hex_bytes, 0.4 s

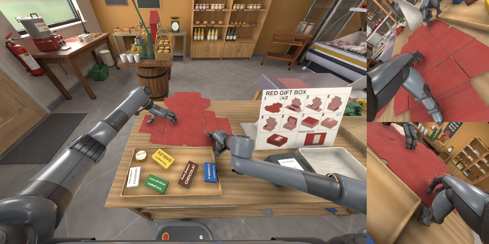R 166 554 370, -3 99 13, -22 -14 97, 24, tips 17 19 107, 26 73 109, 6 44 75, -13 40 67. L -133 557 529, 1 100 1, -100 1 0, 96, tips 17 37 106, 32 -129 106, 6 -131 107, -20 -130 104. Base. Head 0 46. Camera 1377, 0 72 70, 100 0 0

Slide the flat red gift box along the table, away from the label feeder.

7FF854811800800800C07800800800800800800800800800800800800800800800800800800000800800800800800800800800800800800800800800800800800
